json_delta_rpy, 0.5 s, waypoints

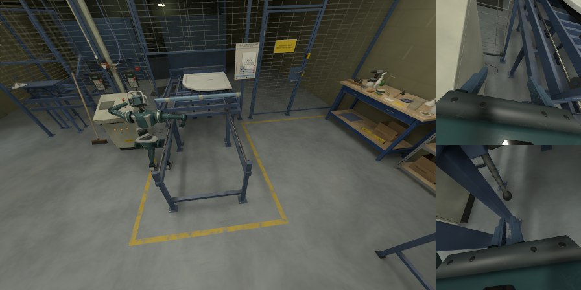R 430 -351 537, 64 41 -65, 42 -90 -16, 11. L 456 257 970, 82 -1 -57, 0 -100 2, 85. Base. Camera -1708 -1097 2012, 74 4 -67, 2 -100 -3

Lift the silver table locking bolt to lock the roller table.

{"right": {"position": {"x": 35.0, "y": 13.5, "z": -21.3}, "rotation": {"roll": -3.9, "pitch": -11.9, "yaw": 7.9}}, "left": {"position": {"x": -0.2, "y": -0.1, "z": 0.7}}, "base": {"forward": -0.1, "left": 0.0, "turn_left": 0.0}}
